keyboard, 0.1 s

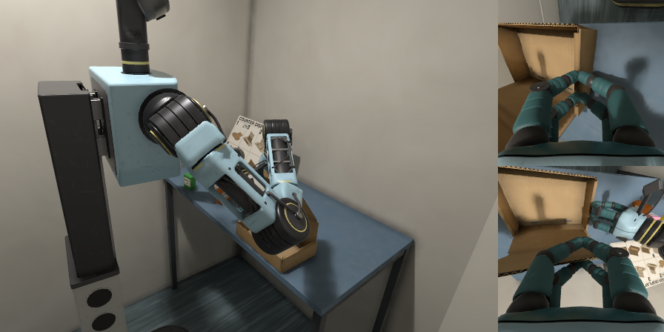R 97 424 873, 5 91 41, -68 -27 68, 0, tips 19 -3 129, 19 6 131, -19 5 131, -19 -4 131. L 44 592 956, 34 86 -38, -54 51 67, 0, tips 19 2 129, 19 -9 131, -19 -7 130, -19 4 129. Base. Camera 1457, 2 39 92, 100 -6 0

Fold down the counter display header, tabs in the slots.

R> a7 f10 s5 j1 L> a1 w1 k2 l2 z4 thumb 0 2 1 index 0 -3 1 middle 0 -2 1 ring 0 3 1
